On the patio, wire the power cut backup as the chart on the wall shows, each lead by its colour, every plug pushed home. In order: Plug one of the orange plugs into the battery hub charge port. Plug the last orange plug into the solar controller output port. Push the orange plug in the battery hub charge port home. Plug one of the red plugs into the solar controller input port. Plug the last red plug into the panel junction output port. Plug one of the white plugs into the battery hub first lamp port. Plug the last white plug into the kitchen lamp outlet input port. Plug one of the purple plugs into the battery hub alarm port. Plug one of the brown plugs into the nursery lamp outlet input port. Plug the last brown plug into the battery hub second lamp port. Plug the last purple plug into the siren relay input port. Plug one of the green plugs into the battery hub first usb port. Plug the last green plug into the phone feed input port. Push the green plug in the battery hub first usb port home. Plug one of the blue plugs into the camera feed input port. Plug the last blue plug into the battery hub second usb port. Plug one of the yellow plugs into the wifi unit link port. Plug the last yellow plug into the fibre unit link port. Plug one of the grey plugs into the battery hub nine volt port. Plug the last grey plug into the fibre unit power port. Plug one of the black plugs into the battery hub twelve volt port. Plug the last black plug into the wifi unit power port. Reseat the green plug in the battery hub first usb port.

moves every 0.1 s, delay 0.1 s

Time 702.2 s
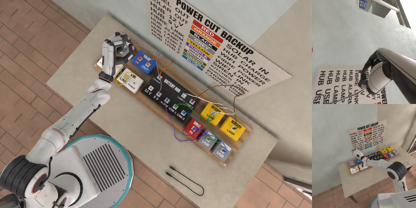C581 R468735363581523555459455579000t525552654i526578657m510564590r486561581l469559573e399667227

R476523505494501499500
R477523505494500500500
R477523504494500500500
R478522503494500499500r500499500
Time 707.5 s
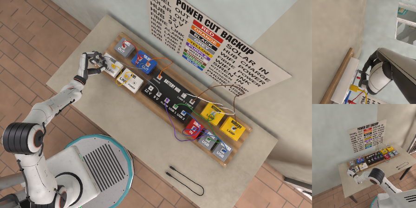C581 R423800366583535543454500589000t525552654i526578657m510564591r486560581l469559573e385686254

hold
R500502499
hold
R500502499
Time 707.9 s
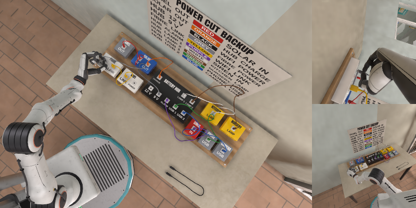C581 R423800366583535543454500589000t525552654i526578657m510564591r486560581l469559573e385686255

R500503499
hold
R500503499t502504498
Rt502505497i500496498m500500499r500501499
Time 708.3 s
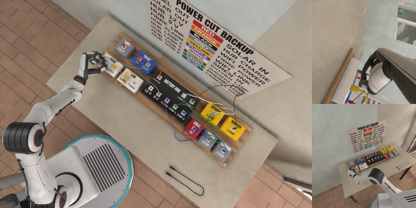C581 R423800366583535543454499589000t524553654i526578657m510564591r486560581l469559573e385686255

R500500499t502506497i501495498l500500499
Rm500500498
Ri501495498r500500499
hold
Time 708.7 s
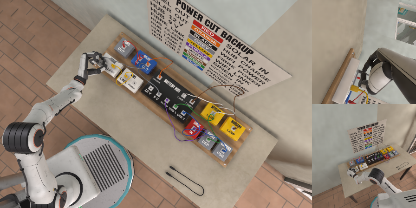C581 R423800366583535543454500589000t525552654i527578657m510564590r486561580l469559573e385686255

hold
hold
R501501499t500505498i500497499r499501499l501501500
R501502499
